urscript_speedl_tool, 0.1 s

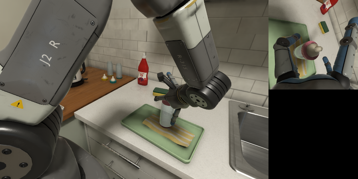R 142 247 439, -7 57 82, 100 -1 10, 90, tips 0 -52 123, 96 0 109, 0 52 123, -91 0 113. Camera 384, 1 43 90, 100 -2 0

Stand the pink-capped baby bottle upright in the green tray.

speedl(in_tool([0.014, 0.001, -0.031, 0.00, 0.00, 0.00]), a=5)
rq_move(72)
set_thumb([0.000, 0.000, 0.000])
set_index([0.000, 0.000, 0.000])
set_middle([0.000, 0.000, 0.000])
set_ring([0.000, 0.000, 0.000])
